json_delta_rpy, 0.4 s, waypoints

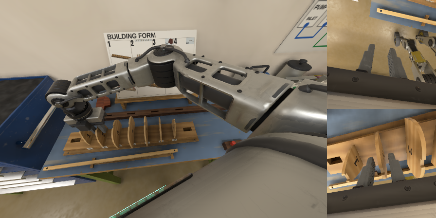R 420 121 87, 0 0 -100, -32 -95 0, 28. L 328 361 197, 0 0 -100, -33 -94 0, 28. Base. Head -25 52. Camera 108 -32 504, 56 -26 -78, -43 -91 0

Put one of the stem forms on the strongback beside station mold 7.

{"right": {"position": {"x": 0.0, "y": -1.7, "z": 56.6}, "rotation": {"roll": 0.0, "pitch": -0.1, "yaw": 0.0}}, "left": {"position": {"x": 13.1, "y": -9.4, "z": -6.1}, "rotation": {"roll": -0.6, "pitch": -1.3, "yaw": 0.5}, "grip": 0.62}, "base": {"forward": -0.2, "left": 0.0, "turn_left": 0.0}}
